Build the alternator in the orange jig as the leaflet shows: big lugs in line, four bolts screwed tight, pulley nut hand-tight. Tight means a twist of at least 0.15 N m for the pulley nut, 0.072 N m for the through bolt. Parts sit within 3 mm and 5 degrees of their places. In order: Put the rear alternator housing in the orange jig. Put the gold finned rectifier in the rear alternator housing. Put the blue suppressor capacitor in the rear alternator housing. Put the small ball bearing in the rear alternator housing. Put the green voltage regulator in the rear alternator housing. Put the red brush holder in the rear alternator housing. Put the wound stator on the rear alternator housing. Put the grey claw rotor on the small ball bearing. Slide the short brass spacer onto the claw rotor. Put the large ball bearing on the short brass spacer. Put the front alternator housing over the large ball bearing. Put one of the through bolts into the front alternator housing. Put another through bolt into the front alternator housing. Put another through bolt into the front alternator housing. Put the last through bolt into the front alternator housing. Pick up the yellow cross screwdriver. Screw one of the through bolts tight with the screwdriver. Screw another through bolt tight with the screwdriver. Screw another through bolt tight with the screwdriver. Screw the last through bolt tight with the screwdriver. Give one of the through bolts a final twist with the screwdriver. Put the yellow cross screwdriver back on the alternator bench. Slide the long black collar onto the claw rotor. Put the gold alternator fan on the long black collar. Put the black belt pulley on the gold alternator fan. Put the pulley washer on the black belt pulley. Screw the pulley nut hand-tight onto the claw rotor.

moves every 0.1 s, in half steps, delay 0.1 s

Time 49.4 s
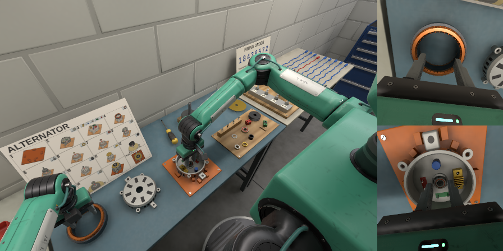C545 R501668360501600501424501435030e573584413 L412662300500600500577500564056e441592212

hold
hold
hold
hold
R503502497
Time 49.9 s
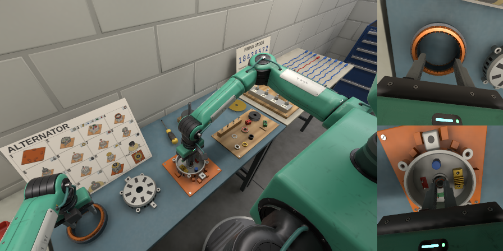C545 R501668360501600501424501435014e573584413 L412662300500600500577500564056e441592212

R503510497
R503516500
R503518500
R503520500
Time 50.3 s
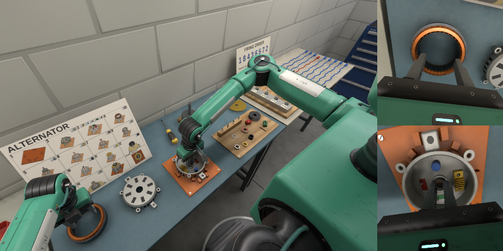C545 R501671360501600501424501435014e572585412 L412662300500600500577500564056e441592212

R504526499
R504530499500500500500
R504532499
hold
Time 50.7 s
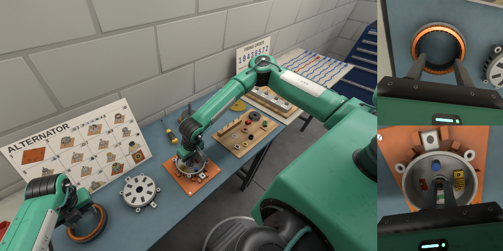C545 R501671360500600501424501435014e572585412 L412662299500600500577500564056e441592213

hold
R504502499
R507472502499500499504e503480500
R525444512500492500500
R550432527501484501503
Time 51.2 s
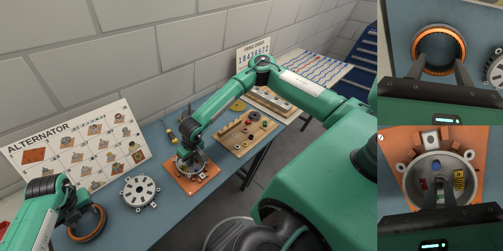C545 R501669360501600501424501435018e573584413 L411663300500600500577500564056e441592213

R578452544499482501500
R594478557499486501503
R602494563500488500500
R605498563500488500503e611490540
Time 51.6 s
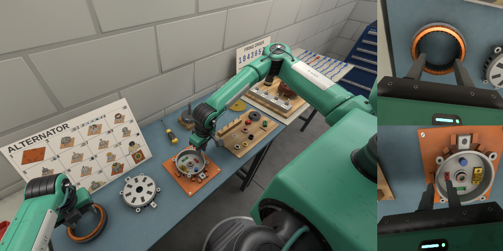C545 R519659371500600501432500426024e595576424 L412662300500600500577500564056e441592212

R605500563500488500500e611494532
R605500563500486497503e614498526
R605502563500486497500e620502521
R603504564500486500504e624500511
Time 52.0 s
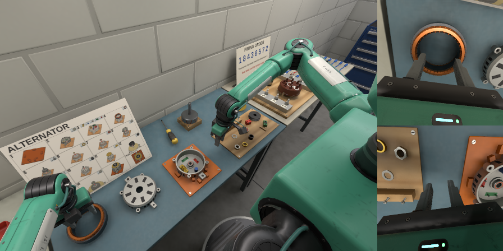C545 R541659385500600501440501420030e621575430 L412662299500600500577500564056e441592212

R602502563500484500500
R602502563500484500503
R602502563500486500500
R605502563501486499503e629510476
